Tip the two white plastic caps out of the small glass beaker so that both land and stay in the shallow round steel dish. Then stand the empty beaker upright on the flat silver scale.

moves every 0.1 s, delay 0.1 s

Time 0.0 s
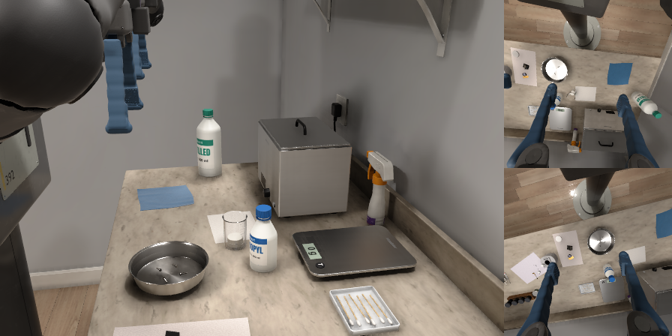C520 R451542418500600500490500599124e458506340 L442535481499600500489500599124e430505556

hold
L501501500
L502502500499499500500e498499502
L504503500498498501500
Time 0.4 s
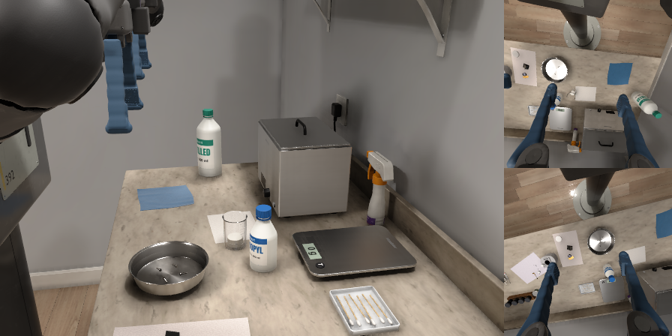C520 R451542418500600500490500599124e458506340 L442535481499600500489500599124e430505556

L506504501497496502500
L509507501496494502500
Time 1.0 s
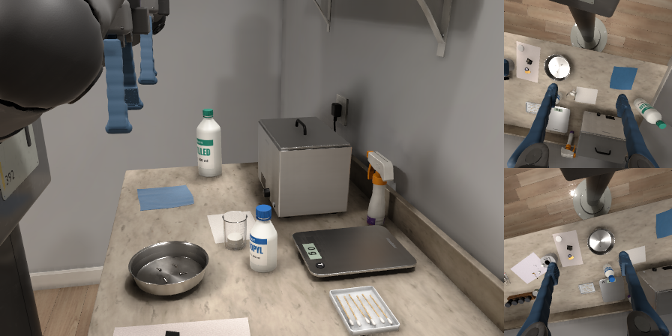C520 R451542418500600500490500599124e458506340 L448539482495599491477507597121e431512560

L520521502490486505500
L520522502489485506500
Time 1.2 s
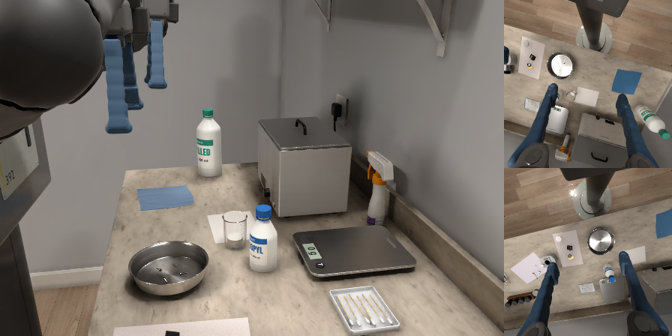C520 R451542418500600500490500599124e458506340 L451543482493599485468512594121e431517562

L519523503488484506496
L518524504488484506500
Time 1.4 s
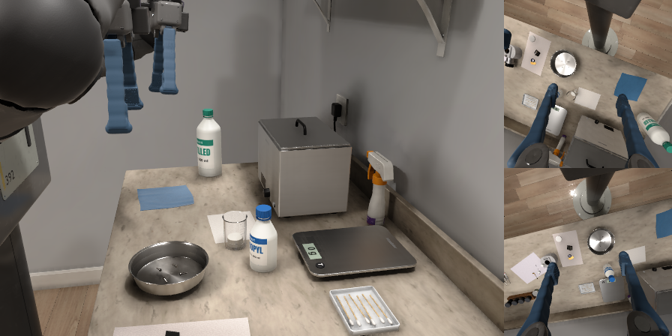C520 R451542418500600500490500599124e458506340 L454547482491597477459517590121e431524565

L517525504488484505495
L517526504489484506500
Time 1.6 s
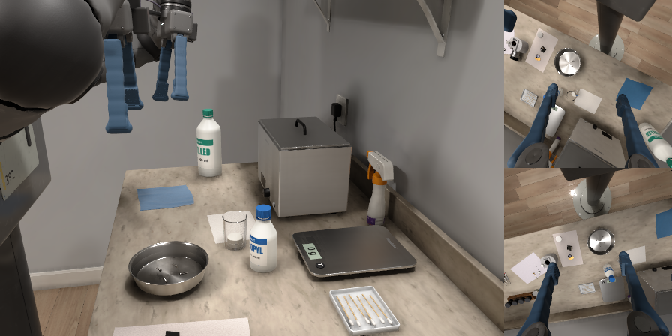C520 R451542418500600500490500599124e458506340 L457551483490595470450522584121e430530568

L517525503489484506500
L517525503489484506500
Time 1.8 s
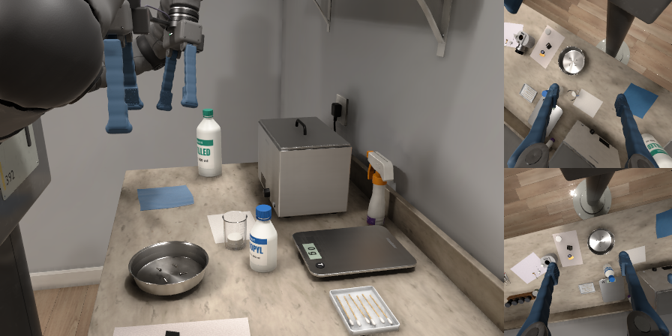C520 R451542418500600500490500599124e458506340 L460555484490592463442525577116e429536570

L516525504488484505497
L515526504488484505500
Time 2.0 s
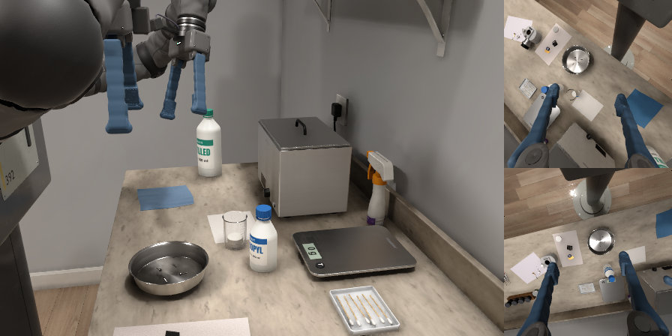C520 R451542418500600500490500599124e458506340 L463560484491589455434528570113e426542573

L513527503488484506500
L513527502489483506500
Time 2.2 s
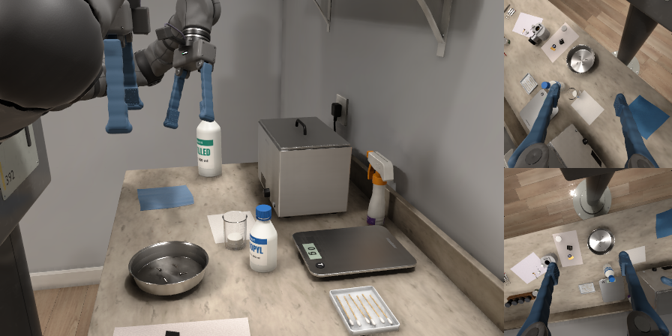C520 R451542418500600500490500599124e458506340 L465564485492585448427530561113e423548575

L513527501489484506497
L513527501489484506500
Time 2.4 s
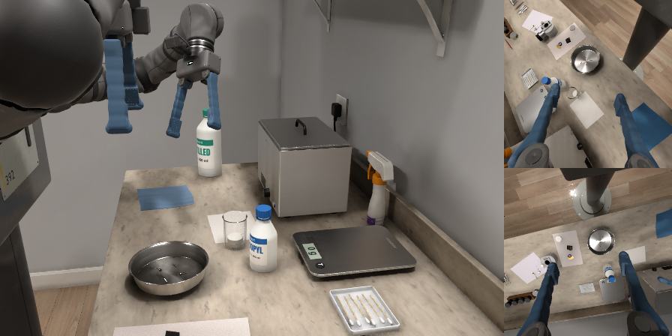C520 R451542418500600500490500599124e458506340 L467568485494582444421531553110e421551576

L513526501488484506500
L512526501488484506500
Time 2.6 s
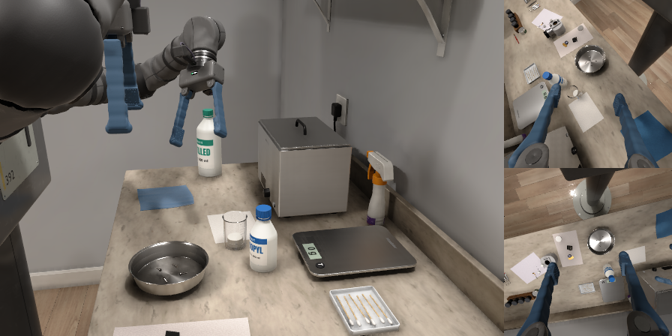C520 R451542418500600500490500599124e458506340 L469573485496578438416531544110e418556578

L511525501488484505497
L510526501488484505500
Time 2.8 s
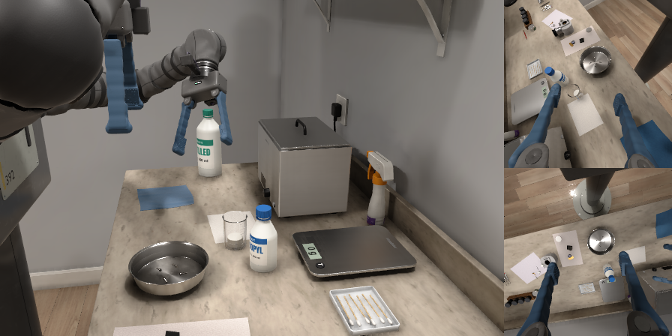C520 R451542418500600500490500599124e458506340 L472578485501572431410530531107e412562580

L510525501488483506500
L509524501489483506500
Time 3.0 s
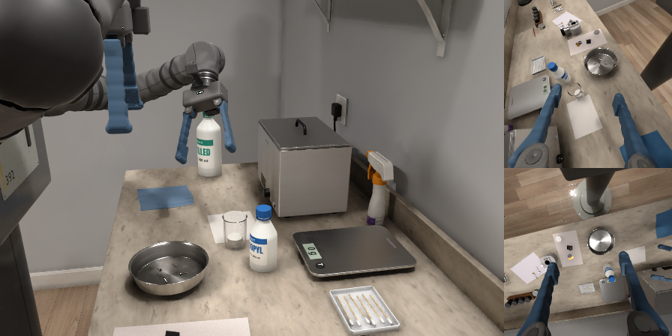C520 R451542418500600500490500599124e458506340 L473581485504569427407530522107e410564581

L508523500489484506500
L508523500489484505500
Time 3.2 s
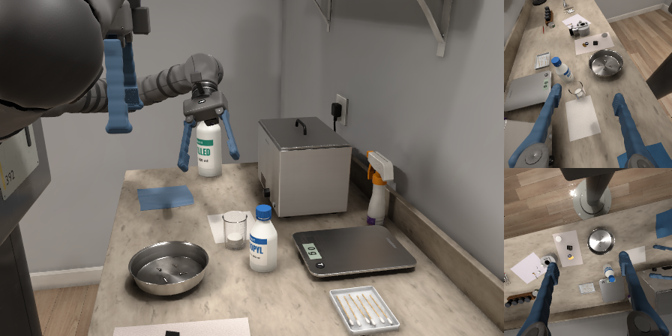C520 R451542418500600500490500599124e458506340 L475587485510563423404526508107e403568583

L508523499488484506496
L507523498488484506500
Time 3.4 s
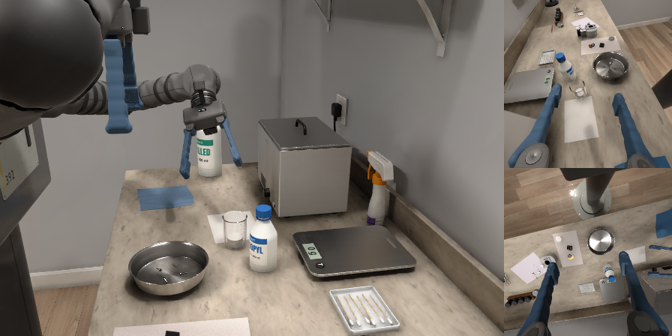C520 R451542418500600500490500599124e458506340 L476591485516558420403523498107e399571584

L506523497488484506495
L506522497488484506500
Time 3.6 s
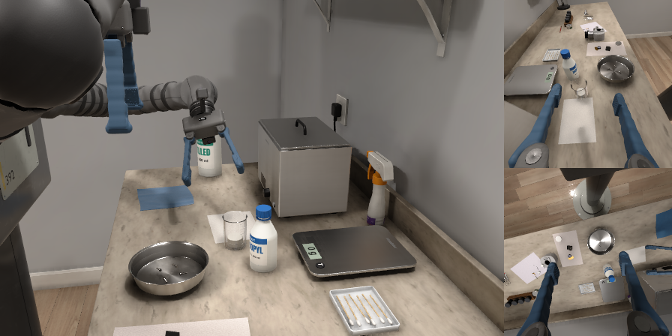C520 R451542418500600500490500599124e458506340 L477594485521553418403519487103e395573584

L505521498489484505500
L505518498489484505500
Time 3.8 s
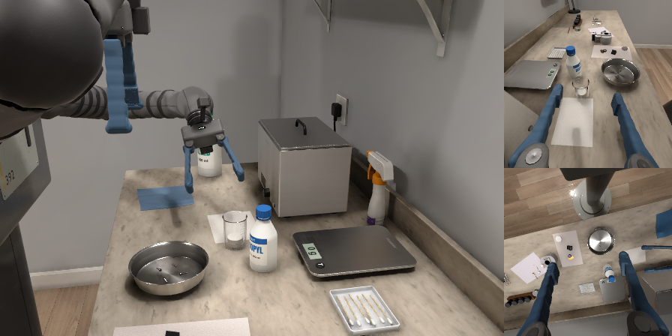C520 R451542418500600500490500599124e458506340 L479598484527548417404514477102e391575584

L505516498490485505500
L504513498491487505500
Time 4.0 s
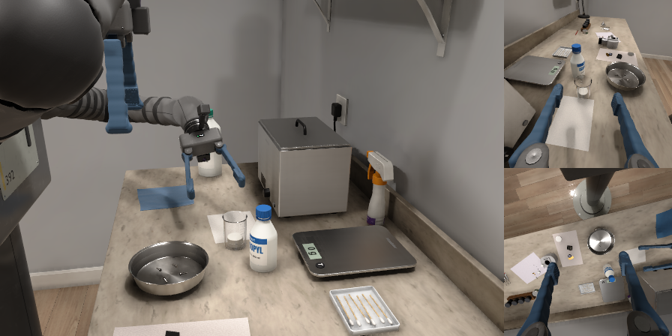C520 R451542418500600500490500599124e458506340 L479601484534544417406510467102e388576585

L504511497492489504500
L503508498494491503497
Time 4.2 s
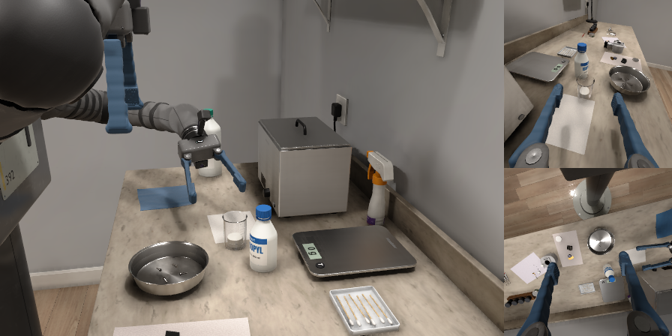C520 R451542418500600500490500599124e458506340 L480603484537541417408506462102e387576585

L503506498495493502500
L502504498496495502500
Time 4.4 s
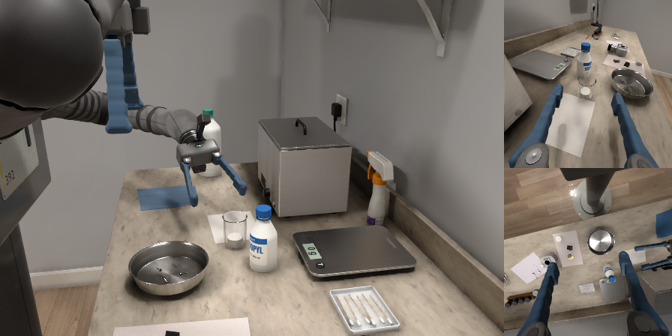C520 R451542418500600500490500599124e458506340 L480604483541539417410503457102e386577585

L501503499497496501500
hold
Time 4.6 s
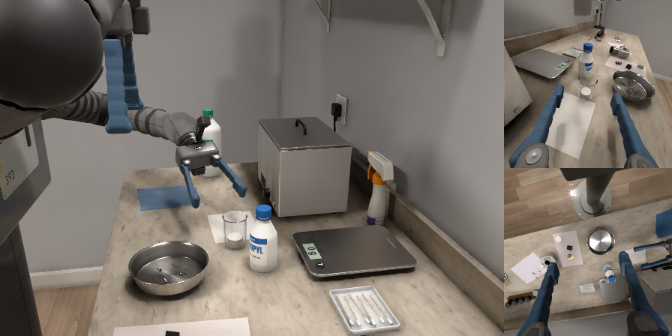C520 R451542418500600500490500599124e458506340 L481605483543537418411500454099e385578585

L500501500
hold
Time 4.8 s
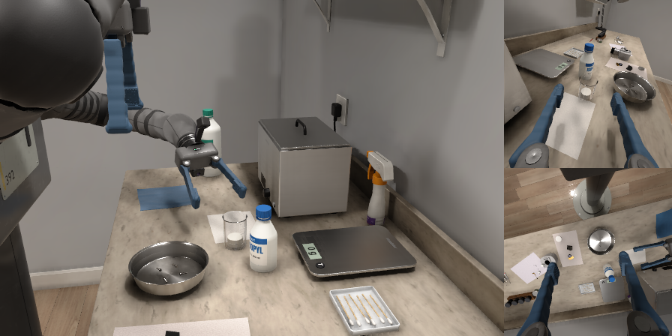C520 R451542418500600500490500599124e458506340 L481605483544537418412500453099e384578585

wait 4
L501502498
L501504496
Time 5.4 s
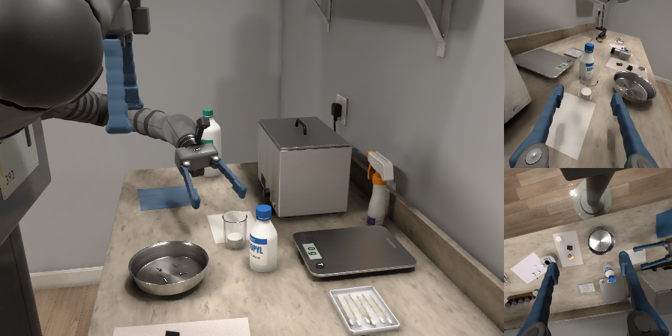C520 R451542418500600500490500599124e458506340 L481605483544537418412500453099e384578585

L504507493
L506510490500500500497e508515493
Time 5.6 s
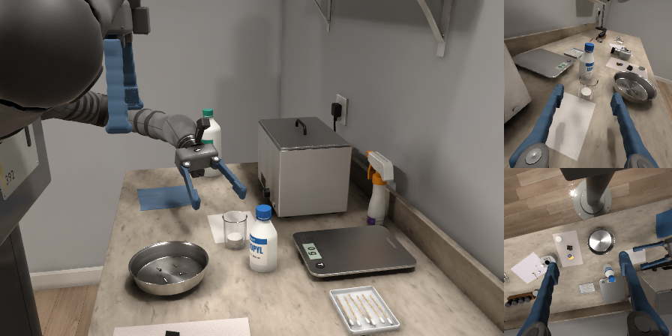C520 R451542418500600500490500599124e458506340 L481606482544537418412500453099e385579584

L508514486
L509516483500500500495
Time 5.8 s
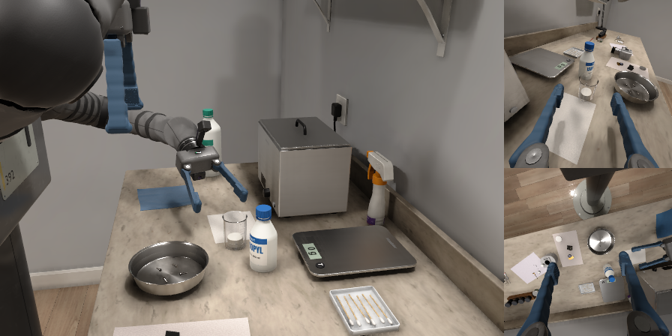C520 R451542418500600500490500599124e458506340 L482607481544537418412500453099e386580583

L510517482
L511517481
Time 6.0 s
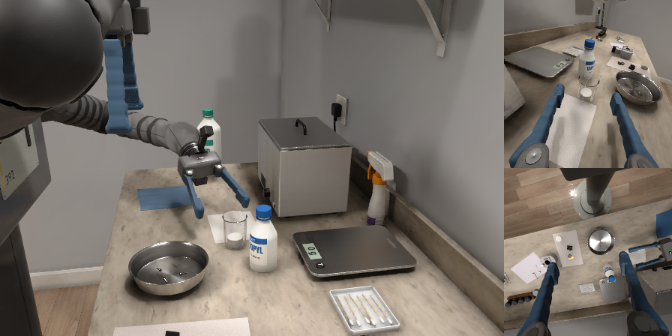C520 R451542418500600500490500599124e458506340 L483610478544536418412500453094e388584582

L511515481
L511513481500500500497
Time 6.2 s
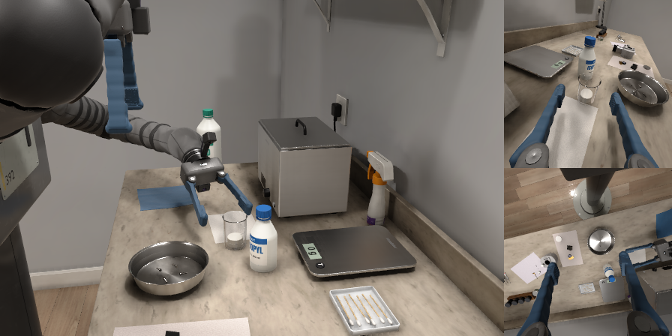C520 R451542418500600500490500599124e458506340 L485613475544536418412500453094e391587579

L510511482
L509510484
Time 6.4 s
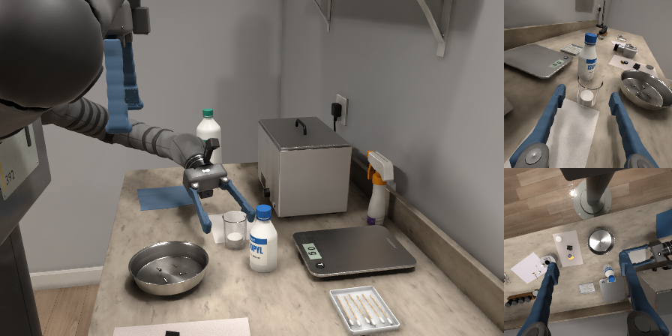C520 R451542418500600500490500599124e458506340 L488616470544536418412500453091e395591576

L508509486
L507507489
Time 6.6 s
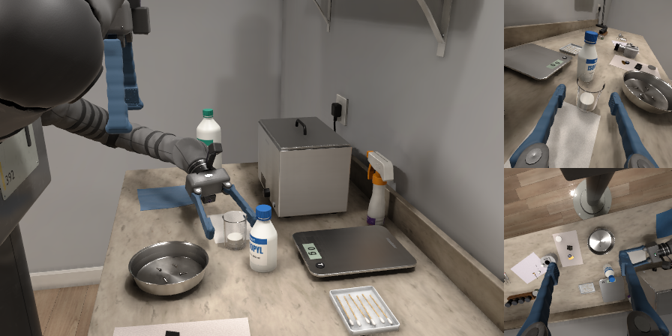C520 R451542418500600500490500599124e458506340 L489617468544536418412500453091e397593574

L505505492
L503502495
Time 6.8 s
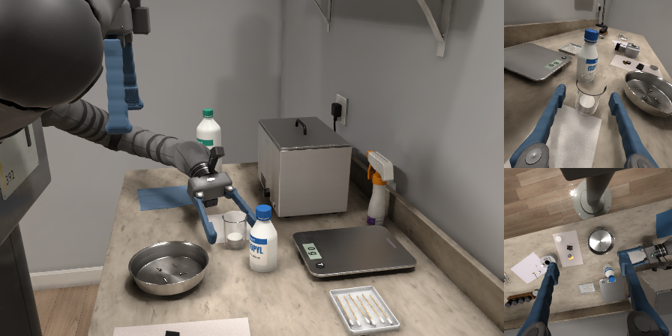C520 R451542418500600500490500599124e458506340 L490618466544536418412500453091e398594573

hold
L501500499
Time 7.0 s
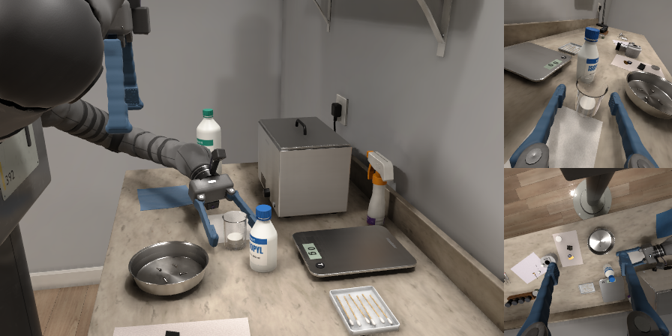C520 R451542418500600500490500599124e458506340 L491619465544536418412500453091e399595573

hold
L500500500500499500481
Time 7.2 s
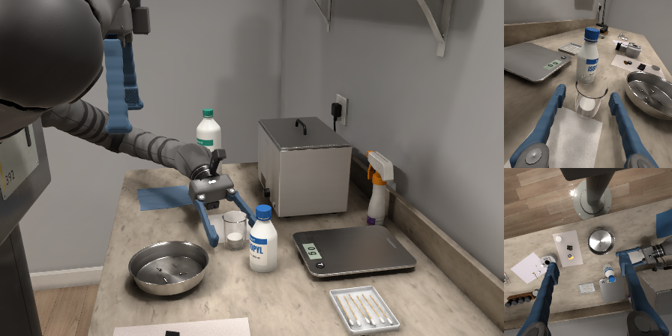C520 R451542418500600500490500599124e458506340 L491619465544536418412500453091e399595573

hold
hold
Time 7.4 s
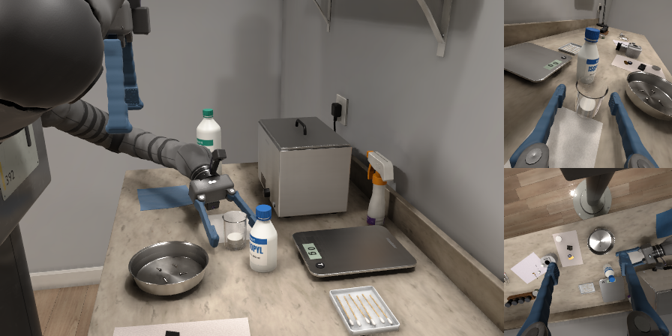C520 R451542418500600500490500599124e458506340 L491619465544536418412500452087e399595573

hold
hold
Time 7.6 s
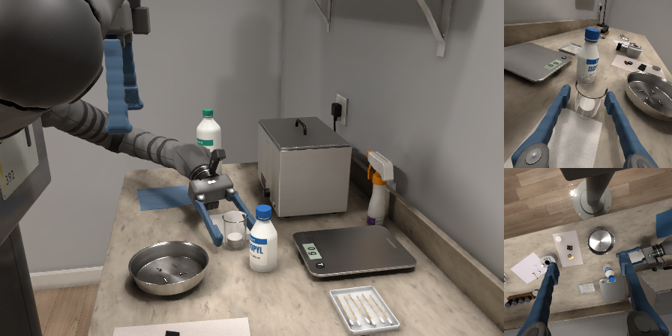C520 R451542418500600500490500599124e458506340 L491619465545536418412500452072e399595573

L500500500500500500485
hold
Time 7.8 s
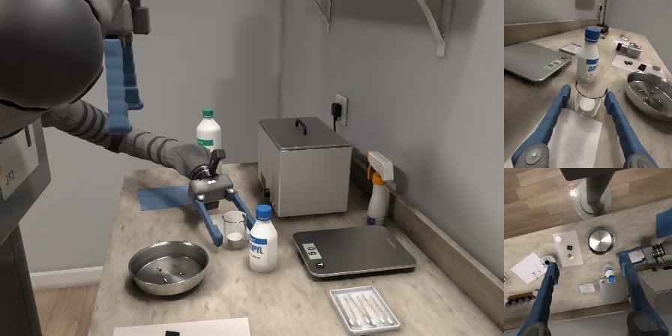C520 R451542418500600500490500599124e458506340 L491619465545536418412500452058e399595573

hold
hold
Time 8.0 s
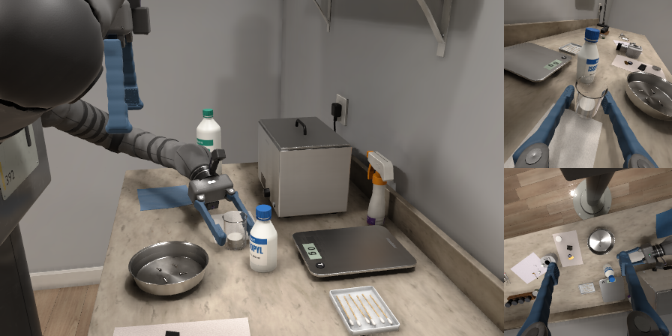C520 R451542418500600500490500599124e458506340 L491619465545536418412500452057e399595573

L501500500500500500488
hold
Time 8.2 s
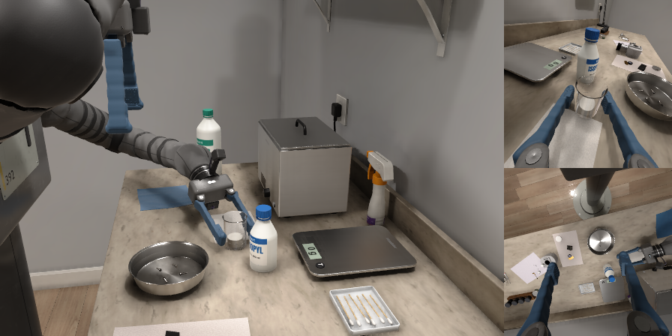C520 R451542418500600500490500599124e458506340 L491619465545536418412500452047e399595573

hold
L500500500500500500496
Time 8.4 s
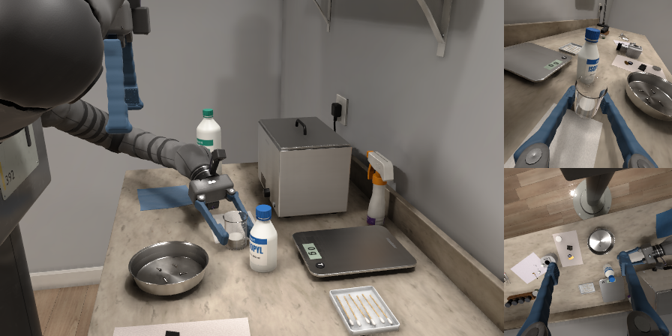C520 R451542418500600500490500599124e458506340 L491619465545536418412500452047e399595572

hold
hold
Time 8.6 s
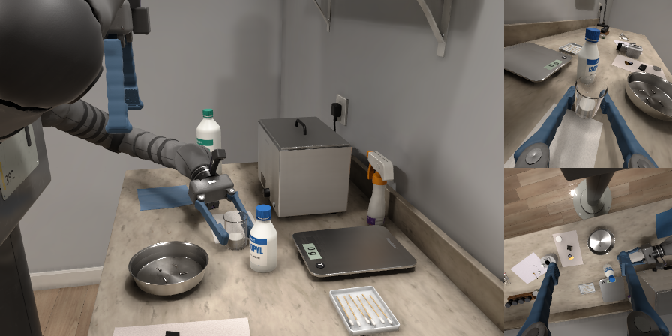C520 R451542418500600500490500599124e458506340 L491619465545536418412500452046e399595572

hold
hold
hold
hold
L500500500500500500490
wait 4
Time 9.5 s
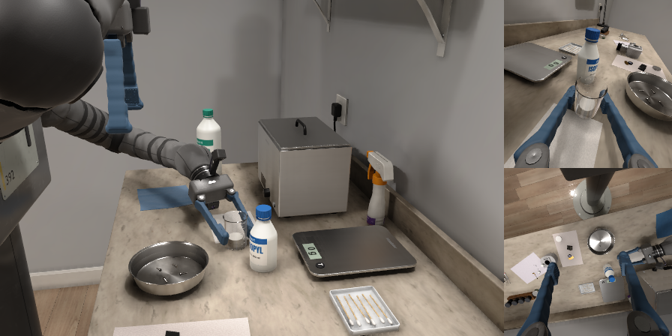C520 R451542418500600500490500599124e458506340 L491619465545536418412500452046e399595573

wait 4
L499498500
L499496500
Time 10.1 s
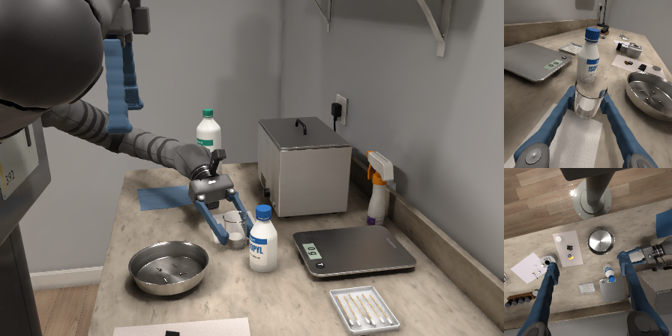C520 R451542418500600500490500599124e458506340 L491619465545536418412500452046e399595573

L499494500
L500492499
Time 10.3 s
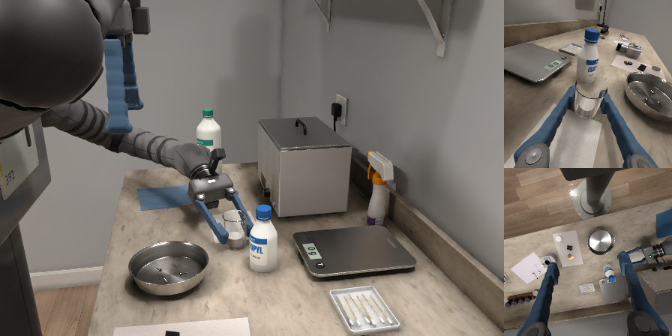C520 R451542418500600500490500599124e458506340 L491618465545536418412500452046e399595573

L499489498
L499487497
